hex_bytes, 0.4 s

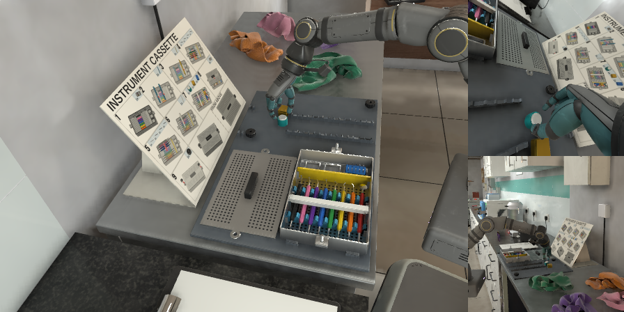R 65 595 820, 7 100 3, -92 8 -39, 19, tips 13 17 105, 13 61 105, 5 36 62. Base. Camera 642, -7 67 74, 99 11 0

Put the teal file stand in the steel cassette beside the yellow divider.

7FC7F781E800800800C21800800800800800800800800800800800800
